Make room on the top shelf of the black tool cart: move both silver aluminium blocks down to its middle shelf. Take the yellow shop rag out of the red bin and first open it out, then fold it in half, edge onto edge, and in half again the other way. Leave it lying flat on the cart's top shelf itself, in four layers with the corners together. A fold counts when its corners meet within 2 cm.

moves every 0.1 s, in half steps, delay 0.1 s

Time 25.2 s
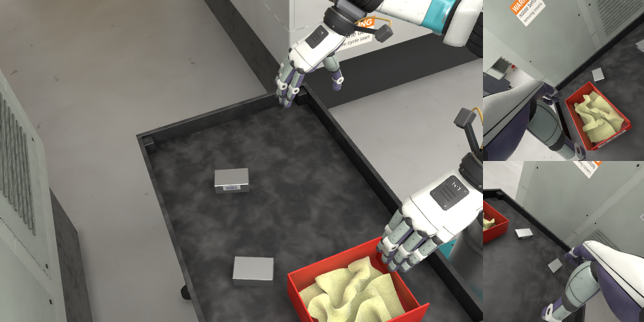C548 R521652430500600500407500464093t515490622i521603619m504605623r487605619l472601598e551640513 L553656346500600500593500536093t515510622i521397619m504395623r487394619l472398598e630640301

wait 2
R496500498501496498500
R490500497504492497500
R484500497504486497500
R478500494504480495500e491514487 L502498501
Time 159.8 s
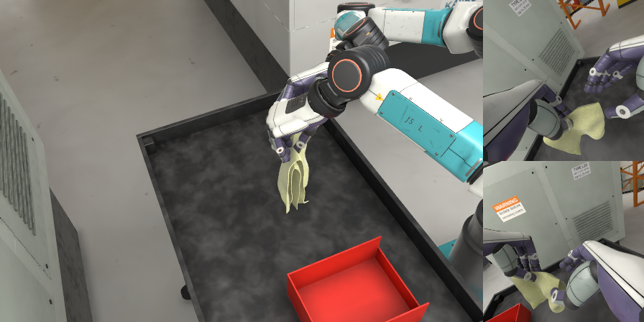C548 R514660415478548415403499525045t515518622i521577623m504578623r487578620l472580606e560674522 L509657398500600500597500477001t516465623i523449620m506449624r487451620l472450606e591626337

R493516472
R497508483
hold
hold
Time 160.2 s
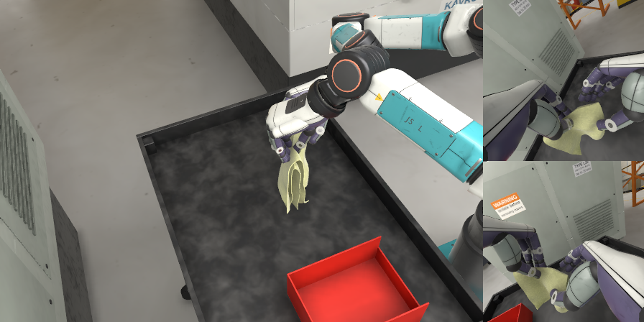C548 R513663411478549415403500525046t515517622i521578623m504578623r487578620l472580606e558677518 L509657398500600500597500477001t516465623i523449620m506449624r487451620l472450606e591626337

Rt500501500i500498500m500498500r500498500l500489501
Rt500504500i500495500m500495500r500495500l500486501
Rr500495500
Rt500504500i500496500m500495500r500494500l500493500
Rt500504500i500496500m500495500r500494500l500494500
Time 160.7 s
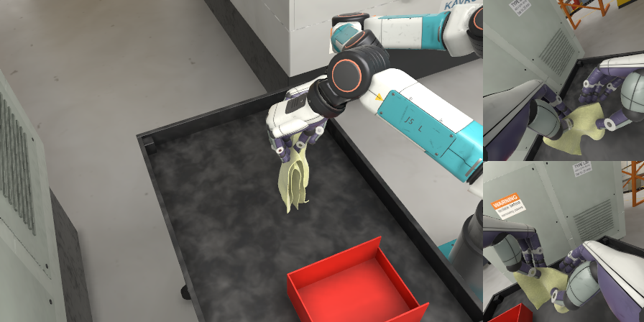C548 R513662411478548415403500525038t515521622i521573623m504574623r487574620l472567608e558677518 L509657398500600500597500477001t516465623i523449620m506449624r487451620l472450606e591626337

Rt500504500m500495500r500494500
Rt500504500i500497500m500495500r500494500l501496500
Rt500504500i500497500m500495500r500494500l500497500
Rt500504500i500497500m500495500r500494500l500497500
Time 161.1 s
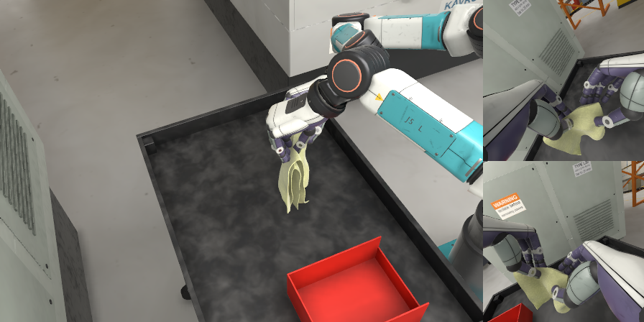C548 R513662411478548415403500525029t515525622i521569623m504568623r487566620l472561608e558677518 L509657398500600500597500477001t516465623i523449620m506449624r487451620l472450606e591626337

Rt500505500i500497500m500495500r500494500l500497500
Rt500505500i500497500m500495500r500494500l500497500
Rt500505500i500497500m500495500r500494500l500497500
Rt500505500i500496500m500495500r500494500l500496500
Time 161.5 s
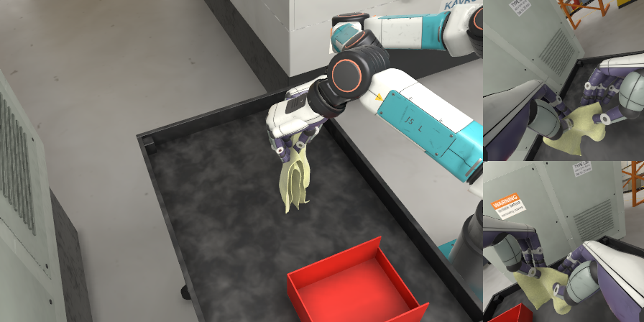C548 R513662411478548415403500525018t515531622i521565623m504561623r487559620l472558608e558677518 L509657398500600500597500477001t516465623i523449620m506449624r487451620l472450606e591626337

Rt500505500m500495500r500494500l500496499
Rt500505500i500496499m500495500r500494500l500495499
Rt500505500i500496499m500495500r500494500l500495499
Rt500505500m500495500
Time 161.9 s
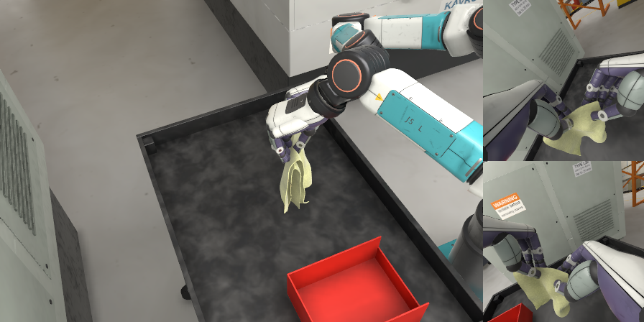C548 R513662411478548415403500525007t515536622i521561622m504555623r487551620l472552607e558677518 L509657398500600500597500477001t516465623i523449620m506449624r487451620l472450606e591626337

Rt500505500i500499500m500494500
Rt500506499m500494499
Rt500508499
Rt500504499i500498500
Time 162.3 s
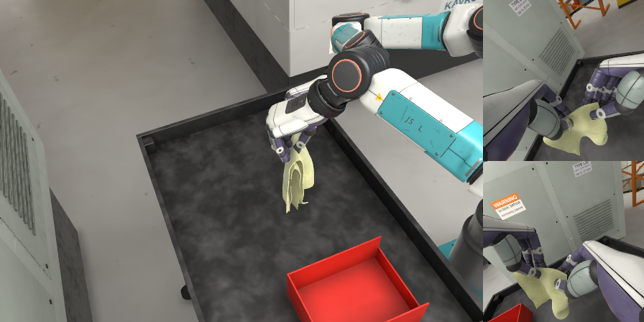C548 R513662411478548415403500525004t515538624i521561622m503552624r487548620l472550606e558677518 L509657398500600500597500477001t516465623i523449620m506449624r487451620l472450606e591626337

hold
Ri500497499
Ri500495499m501496499
Ri500497499
Ri500499500
Ri500498499
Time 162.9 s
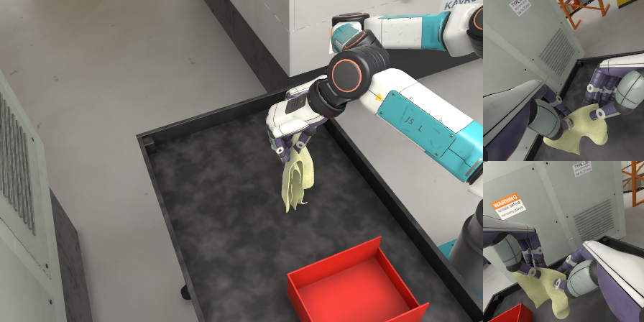C548 R513662411478548415403500525004t515537624i521559622m504552625r487548620l472550606e558677518 L509657398500600500597500477001t516465623i523449620m506449624r487451620l472450606e591626337

Ri500495499
Ri500497499
Ri500501500
Ri500499499
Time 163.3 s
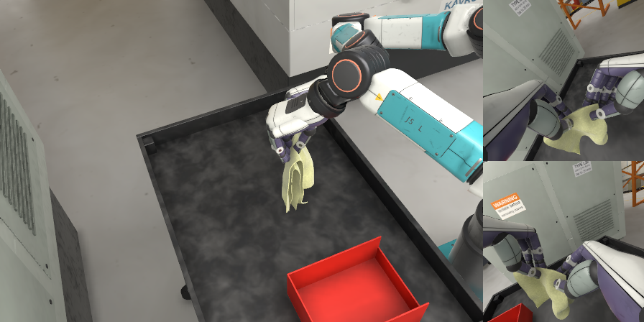C548 R513662411478548415403500525004t515537624i521559622m504552625r487548620l472550606e558677518 L509657398500600500597500477001t516465623i523449620m506449624r487451620l472450606e591626337

Ri500495499
Ri500499500
Ri499501500
Ri499499500
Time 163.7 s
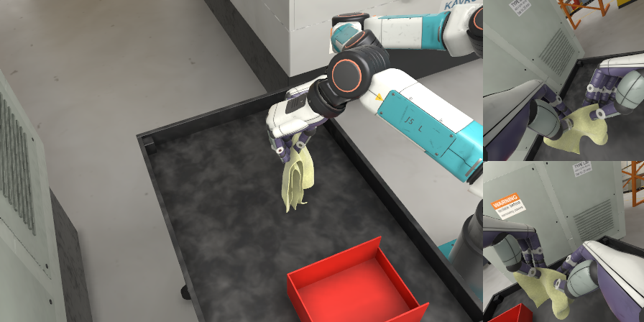C548 R513662411478548415403500525004t515537624i521560622m504552625r487548620l472550606e558677518 L509657398500600500597500477001t516465623i523449620m506449624r487451620l472450606e591626337

Ri500495499
hold
hold
Ri500495498
hold
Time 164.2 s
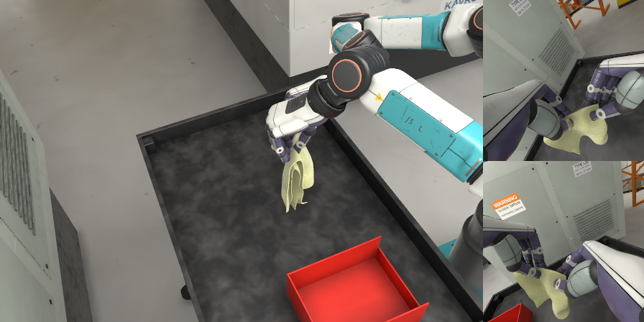C548 R513662411478548415403500525003t515536624i522557622m504552625r487548620l472550606e558677518 L509657398500600500597500477001t516465623i523449620m506449624r487451620l472450606e591626337

Ri499496499
Ri499503501
hold
Ri500499500
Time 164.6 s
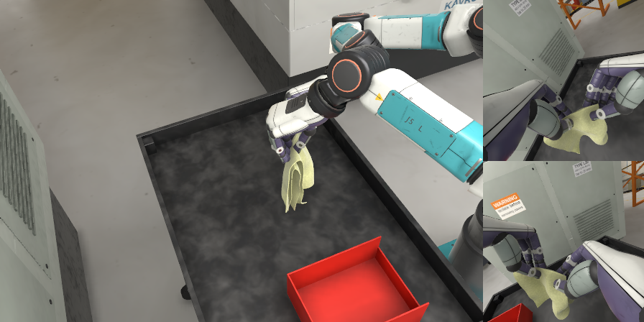C548 R513662411478548415403500525004t515536624i521559622m504551625r487548620l472550606e558677518 L509657398500600500597500477001t516465623i523449620m506449624r487451620l472450606e591626337

Ri500495499
hold
Ri500495499
hold
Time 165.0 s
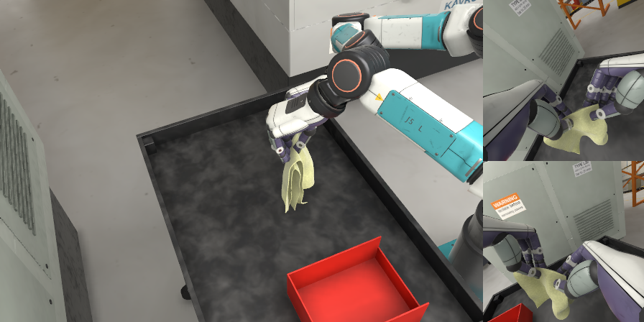C548 R513662411478548415403500525003t515536624i521557622m504551625r487548620l472550606e558677518 L509657398500600500597500477001t516465623i523450620m506449624r487451620l472450606e591626337

Ri500495499
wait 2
Rt500510496i500497499m500495497
Rt501518493i499493498m501492496
Rt502526488i499489496m501490495
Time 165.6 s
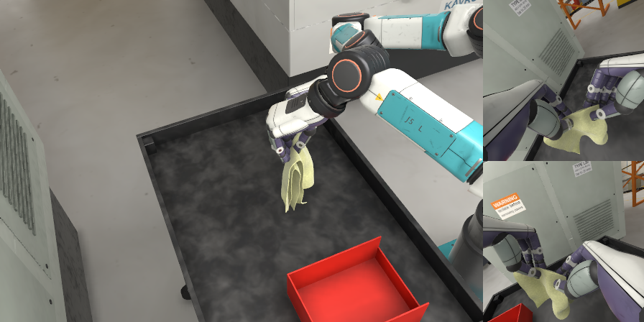C548 R513662411478548415403500525001t515537623i521556621m503551624r487548620l472550606e558677518 L509657398500600500597500477001t516465623i523450620m506449624r487451620l472450606e591626337

Rt503527488i499488496
hold
hold
hold
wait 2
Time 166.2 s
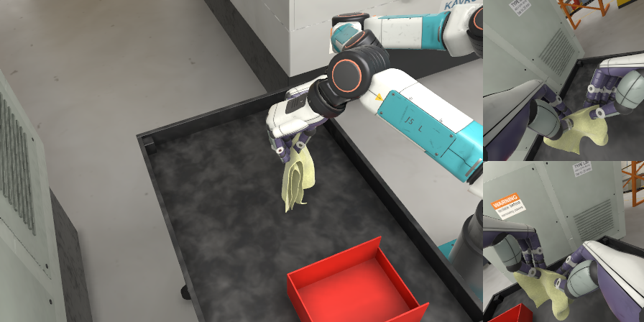C548 R513662411478548415403500525000t515538623i522555621m502551624r487548620l472550606e558677518 L509657398500600500597500477001t516465623i523450620m506449624r487451620l472450606e591626337

hold
hold
Lt502474489m499509495l501500500
Lt501485494i498501500m499500498r500493501l499494502
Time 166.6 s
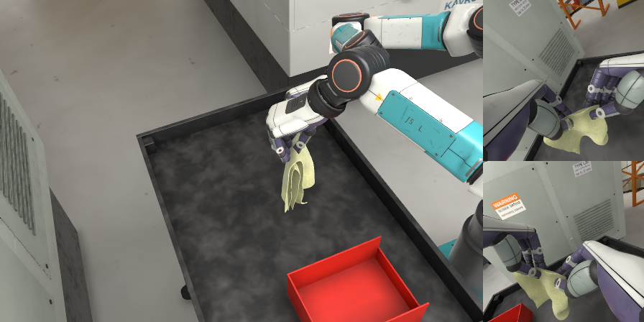C548 R513662411478548415403500525000t515538623i522555621m502551624r487548620l472550606e558677518 L509657398500600500597500477001t516465623i523450620m505449624r487451620l472450606e591626337

Lt500502498i499488503m499487499r500484501l500486502
Lt500511499i499480503m500483500r500481500l501482502
Lt500515500i499481502m500483499r500484499l501484500
Lt500511501l501491500
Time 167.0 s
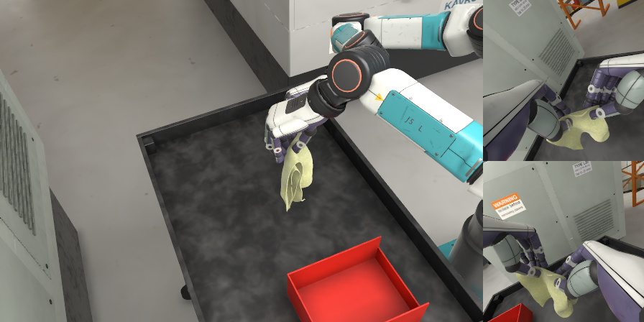C548 R513663411478549415403500525000t515538623i522555621m502551624r487548620l472550606e558677518 L509657398500600500597500477020t515470622i522435623m504435624r487434621l472434608e591626337

Lt500504500i499496500r500495499l500494500
hold
hold
Ll500499500
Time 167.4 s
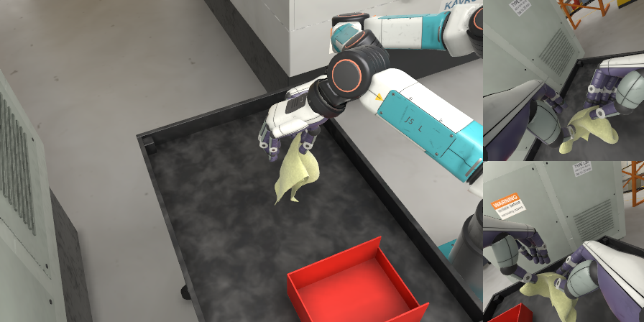C548 R513663411478549415403500525000t515538623i522555621m502551624r487548620l472550606e558677518 L509657398500600500597500478034t515477622i521428623m504427623r487427620l472427608e591626337

hold
hold
hold
hold
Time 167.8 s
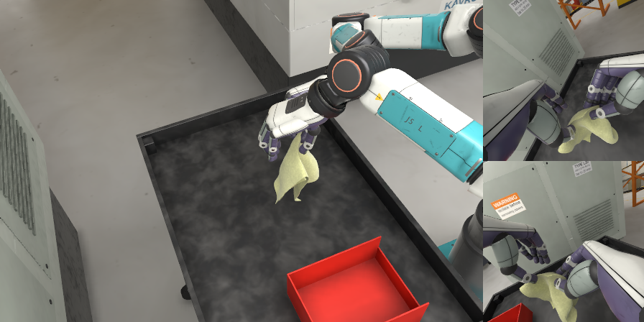C548 R513662411478549415403500525000t515538623i522555621m502551624r487548620l472550606e558677518 L509657398500600500597500477034t515477622i521428623m504427623r487427620l472426608e591626337

R499498502 L502498496
R492498503504500500500 L502492492500502500500
R486498506511500501500 L504486487
R480498510514500503500 L506480478
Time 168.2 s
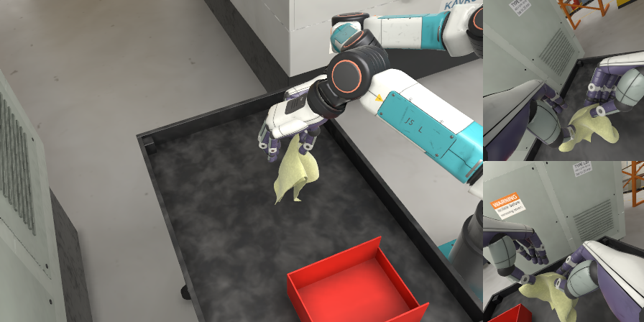C548 R512662411478551417403499525000t515538623i522555621m502551624r487548620l472550606e557676517 L509656397500600500597500477034t515477622i521428623m504427623r487427620l472426608e592626336

R471500513519500503500 L508476470498502499500
R461500516523500502500 L506470465499504497500
R455500518527498504500 L506464461
R453500519531498504500 L509462455500504500500
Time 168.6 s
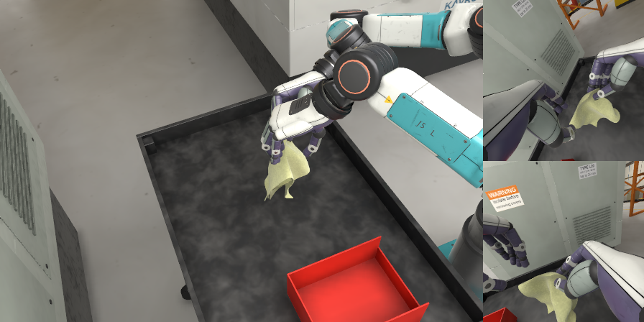C548 R505663414477563425403493524000t515538623i522555621m502551624r487548620l472550606e555672516 L510650390501600500597499475034t515477622i521428623m504427623r487427620l472426608e595624333

R454500517534500503500 L509464453499504497500
R456500512534500503500e482472478 L509466453499502497500e519484489
R460498509535498506500 L509468455499504497500
R464498505535498506500 L509470455
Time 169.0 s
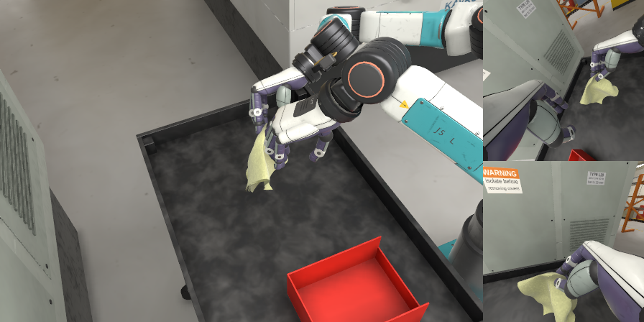C548 R494664418476579444403485520000t516538623i522555621m502551624r487548620l472550606e551666511 L512643380502600499596498473034t515477622i521428623m504427623r487427620l472426608e598622329

R466500501535500506500 L509474455
R469500500535500506500 L507476459498502499500
R473500500534498503500 L509478462499504497500
R477502498534498503500 L509480464
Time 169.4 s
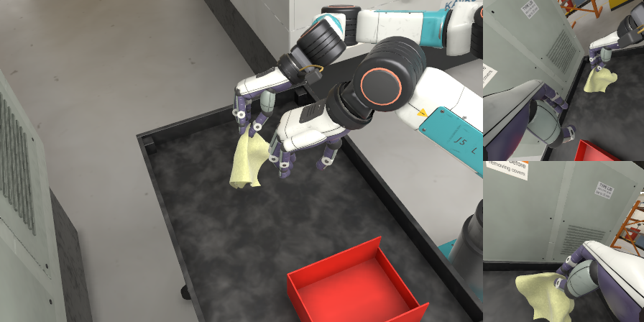C548 R487665420473590466404476513000t516538623i522555621m502551624r487548620l472550606e546662504 L513637371503600499595496470034t515477622i521428623m504427623r487427620l472426608e601621327

R478502496533500505500 L506482465500502500500
R480500495530500506500 L506484470500504500500
R485500495525498503500 L506486474
R488502497521498503500 L505490480498502499500
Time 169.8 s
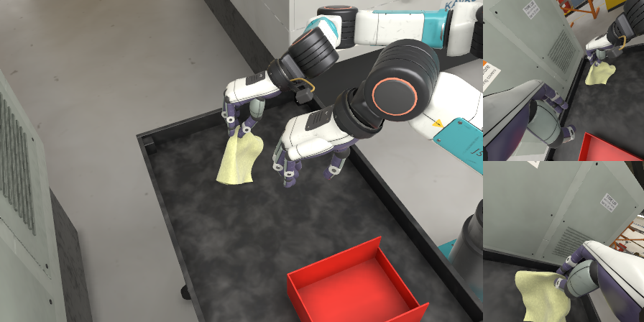C548 R482665420471595489404471506000t516538623i522555621m502551624r487548620l472550606e544658496 L515634363504600499595496468034t515477622i521428623m504427623r487427620l472426608e603621325

R492500498516500503500 L503492484
R494500499513500502500 L503494488
R498498499508500502500 L504494493
L502496496
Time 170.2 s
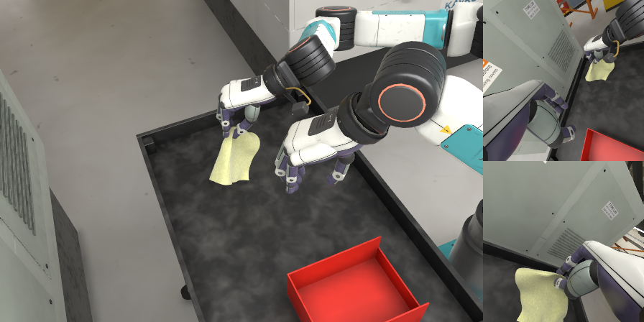C548 R480666420469595500405469502000t516538623i522555621m502551624r487548620l472550606e543657493 L516632360504600498594495467034t515477622i521428623m504427623r487427620l472426608e603620325

R498500499
R500498500
R500498500500500500500
hold
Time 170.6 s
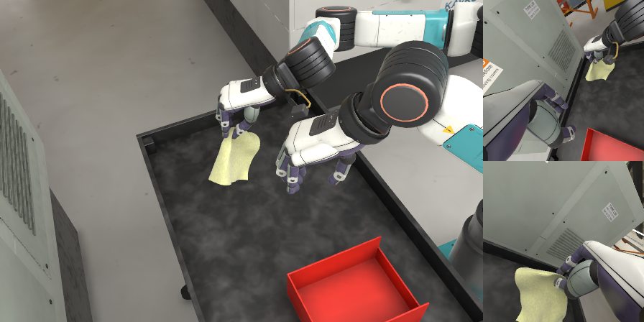C548 R479666419469595500405469502000t516538623i522555621m502551624r487548620l472550606e543657493 L516632360504600498595495468034t515477622i521428623m504427623r487427620l472426608e603620325

Re501494503 L500500500
R503498504
hold
hold
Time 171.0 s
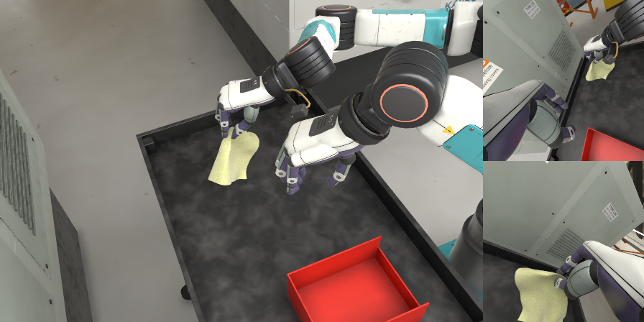C548 R479666419469595500405469502000t516538623i522555621m502551624r487548620l472550606e543656493 L515632360504600498594495468034t515477622i521428623m504427623r487427620l472426608e603620325

R501500498
L502498501
hold
hold
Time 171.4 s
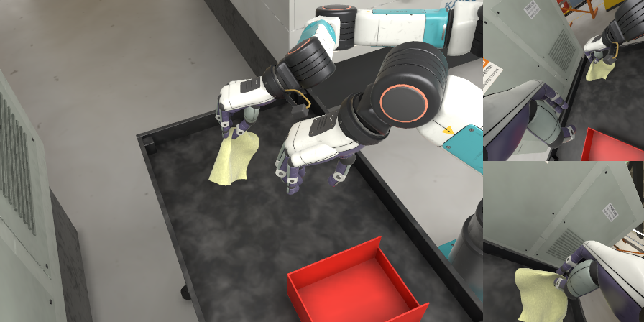C548 R479666419469595500405469502000t516538623i522555621m502551624r487548620l472550606e543656493 L515632360504600498594495468034t515477622i521428623m504427623r487427620l472426608e603620325

hold
hold
hold
hold
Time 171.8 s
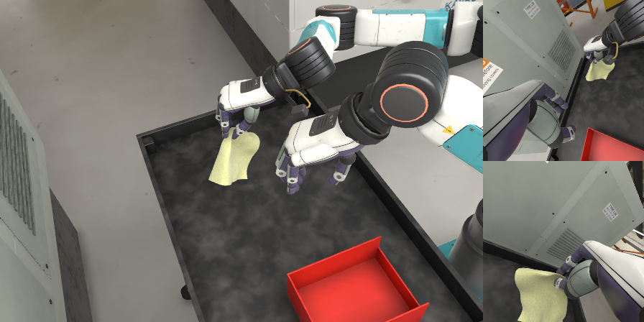C548 R479666419469595500405469502000t516538623i522555621m502551624r487548620l472550606e543656493 L515632360504600498594495468034t515477622i521428623m504427623r487427620l472426608e603620325

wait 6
L499500502503500499500m500501500
R501498503500498500500 L496504507510496498500t500503500i500497500m500497500r500497500l500496499
R500496504501496498500 L490510515518492500500t500507500i500493500m500494500r500494500l500493499
R500494504499492497500 L484516523529490501500t500508500i500493500m500493500r500493500l500493499
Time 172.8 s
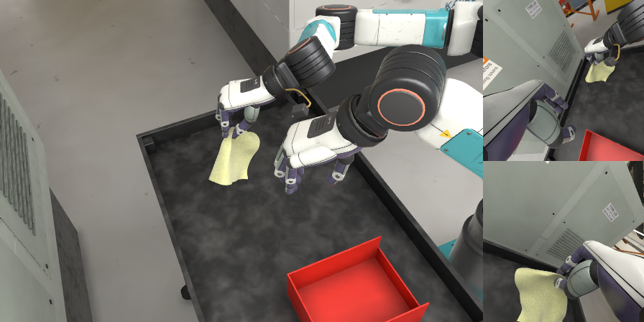C548 R479666420469595500405469500000t516538623i522555621m502551624r487548620l472550606e543656494 L514633362505600505595497470040t515480622i521425623m504425623r487424620l472422607e602622324

R500490504497490496500 L481520526536486500500i500495500m500495500e498526490
R499488506498488495500 L477524529540482500500
R498486508498486495500 L475528532544482501500
R498484508498482495500 L474532534547482500500
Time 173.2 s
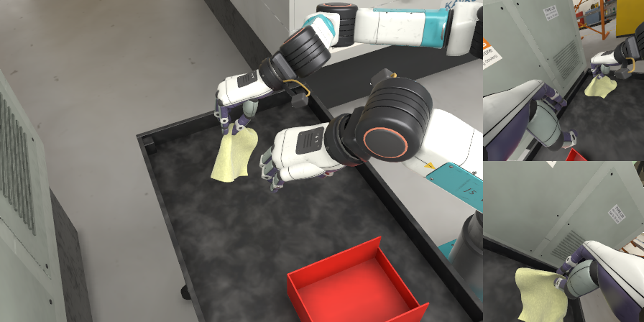C548 R479664421473596496404473492000t516538623i522555621m502551624r487548620l472550606e543656497 L509639369502594535598505482050t515485622i521420623m504420623r487420620l472418606e602630322

R498484508498482495500 L473536536548482501500
R497484510498482495500 L473540536548480501500
R497484510496480494500e506488519 L474544534548480501500
R497482510496480494500 L474546534548480501500
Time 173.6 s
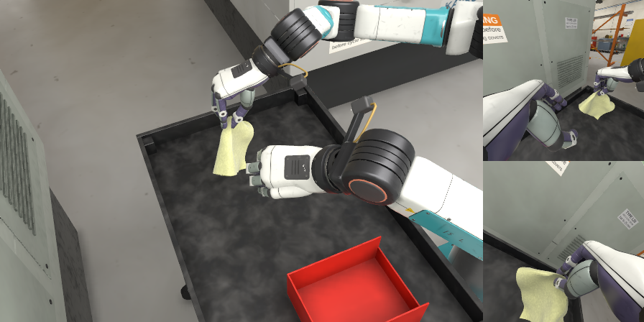C548 R478660423479597491405477478000t517538623i522555621m502551624r487548620l472550606e545654501 L502647378494575566600508499050t515485622i521420623m504420623r487420620l472418606e602643318

R497482510498480495500 L473548536547482500500
R497484510499480493500 L473554536547482500500e501562498
R497484510497480492500 L473558536548480501500
R499484511496482494500 L475560532547480500500
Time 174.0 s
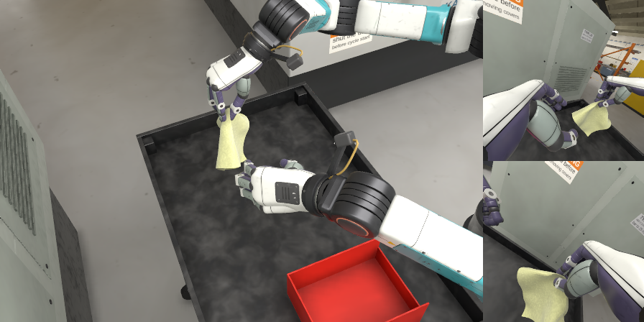C548 R478657425486598487408482464000t517538623i522555621m503550624r487548620l472550606e545653503 L496658387482546587598506517050t515485622i521420623m504420623r487420620l472418606e602658318

R497484510498482495500 L475560532545482500500
R497484510498480495500 L479552530539484501500
R498484508496480494500 L481544524533486501500
R498484508498484495500 L486534520525490499500
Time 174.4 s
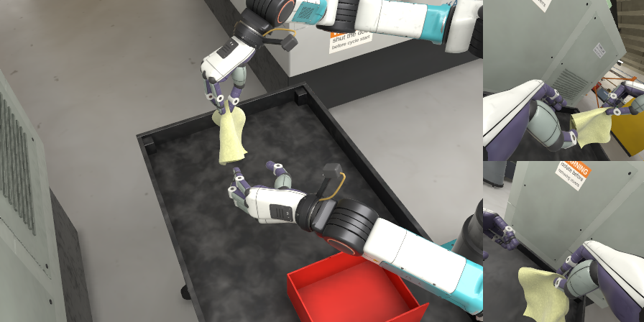C548 R478654426492598483414485451000t517538623i522555621m503550624r487548620l472550606e546652503 L490668393471518594596499530050t515485622i521420623m504420623r487420620l472418606e601670321

R498486508498486495500 L490528515518492500500
R499490506498488495500 L496514509511496501500
R500492504499490497500
R501492503499492497500
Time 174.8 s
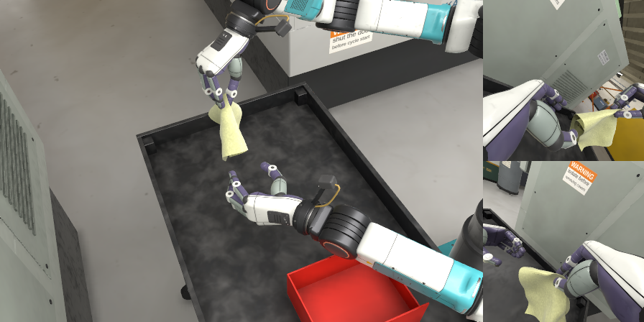C548 R477652428497598482419487443000t517538623i522555621m503550624r487548620l472550606e545651502 L489672396468510594595496532050t515485622i521420623m504420623r487420620l472418606e601673323

R499494502
R499498502500498500500
hold
hold
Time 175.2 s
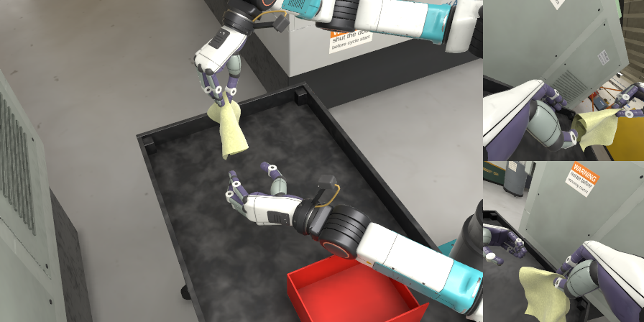C548 R477651428498598482420488442000t517538623i522555621m503550624r487548620l472550606e545650502 L489672396468510594595496532050t515485622i521420623m504420623r487420620l472418606e601673323

hold
hold
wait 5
R502488501 L497492505503500499500t500497500i500499500m500503500r500503500l500502500
R501476503 L497484512508502497500t500494500i500502500m500506500r500506500l500506501
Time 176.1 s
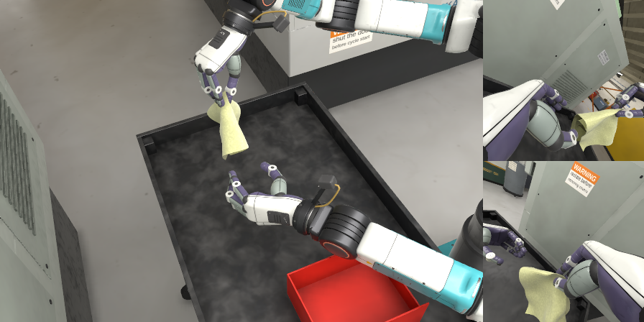C548 R477650428498598482420488442000t517538623i522555621m503550624r487548620l472550606e545650501 L489671396468510594595496532050t515485622i521420623m504420623r487420620l472419607e600673324

R500464504 L496476518512504497500t500491500i500506500m500509500r500509500l500509501
R502456505500502500500 L495470524513504495500t500490500i500508500m500505500r500506500l500509501
R502448505 L492464530516504494500i500508500m500505500r500506500
R501440507500502500500 L491458531521506494500t500498500i500507500m500504500
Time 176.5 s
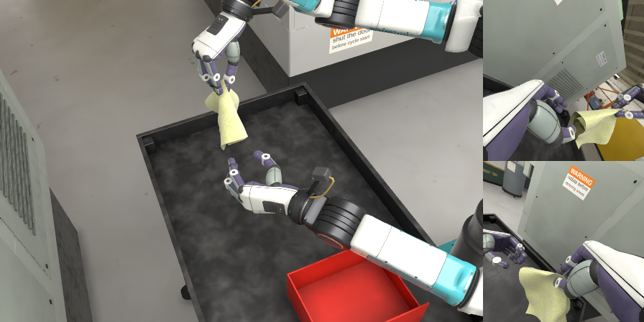C548 R477641429498598482419488442000t517538623i522555621m503550624r487548620l472550606e544645499 L487664401471500596595489528032t515475622i521428623m504428623r487429620l472429608e597673327

R498438508 L490460533521506494500m500501500
R499438506502502501500 L492460534519506494500t501493498i500507499m500503499
R501438507502504501500 L492456534521506494500t500499500i500501500m500501500
R503438508e505454485 L492456534521506494500i500499500
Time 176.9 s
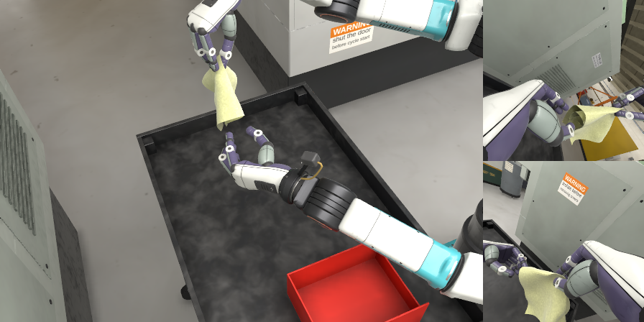C548 R476628431498598482418488444000t517538623i522555621m503550624r487548620l472550606e544636494 L485655409476486596596481521023t516471621i521434623m504432623r487431620l472430608e593674334

R503438508500502500500 L492458534521506494500
R500438509 L492456534521506494500
R498440508500504500500 L491460536520506492500
R498442508 L490460535519506494500
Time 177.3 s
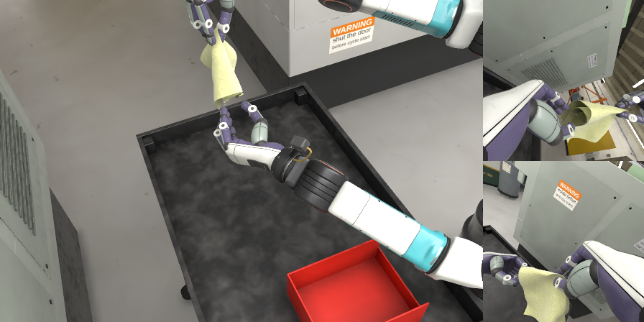C548 R476614432498598482417488445000t517538623i522555621m503550624r487548620l472550606e545626489 L483645416479473594595473513026t515473622i521432623m504432623r487431620l472430608e588673341

R501448507 L494464530518506495500
R502458505 L495472524513504495500
R501470503502502501500 L497478516511502496500
R502478501 L499484511
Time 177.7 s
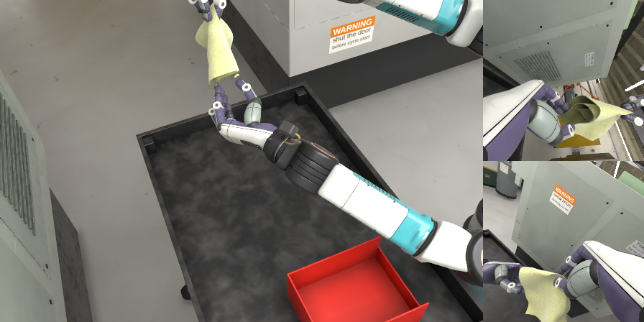C548 R476605434498598482416489446000t517538623i522555621m503550624r487548620l472550606e547618484 L482639422482463591595469506026t515473622i521432623m504432623r487431620l472430608e585673347

R501488498 L500492504503500499500
hold
hold
hold
